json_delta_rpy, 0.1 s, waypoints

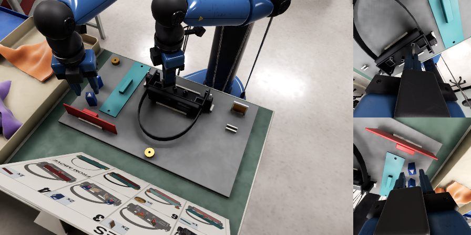R 613 -134 82, 0 0 -100, 67 -74 0, 38. L 452 30 87, 0 0 -100, -57 -82 0, 4. Base. Camera 825 291 632, -44 -27 -86, -56 83 3

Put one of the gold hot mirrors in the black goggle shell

{"right": {"position": {"x": -0.4, "y": 0.1, "z": 0.5}}, "left": {"position": {"x": 1.2, "y": 0.0, "z": -5.5}, "rotation": {"roll": 0.1, "pitch": -0.1, "yaw": -0.5}, "grip": 0.00}, "base": {"forward": 0.2, "left": 0.2, "turn_left": 0.0}}
